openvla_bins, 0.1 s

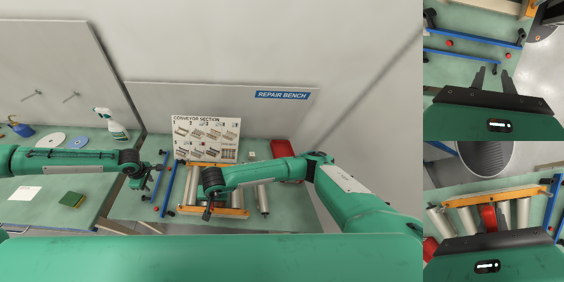R 2 263 610, -1 65 76, -100 -3 2, 15. L -296 207 667, 1 65 76, -7 76 -65, 37. Base. Camera 1674, 0 -65 -76

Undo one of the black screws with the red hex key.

128 128 128 128 157 162 0 128 128 128 128 128 128 87 128 128 128
